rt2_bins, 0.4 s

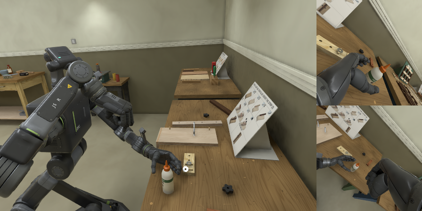R 389 -311 1161, 0 0 -100, 100 -1 0, 0, tips 21 44 80, 17 48 124, 6 44 75, -10 40 66, -22 39 60. L 521 -251 937, 11 -99 -8, -99 -11 0, 84, tips 15 3 124, 21 -96 126, 4 -96 125, -12 -97 122, -28 -98 106. Base. Camera 551 -886 1466, -6 93 -37, 100 4 -7

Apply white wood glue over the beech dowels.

0 128 128 128 128 128 128 255 128 128 128 128 128 128 128 128 128 128 128 128 128 128 128 129 112 122 128 128 128 32 128 128 128 128 128 128 128 128 128 128 128 128 128 128 128 128 128 128
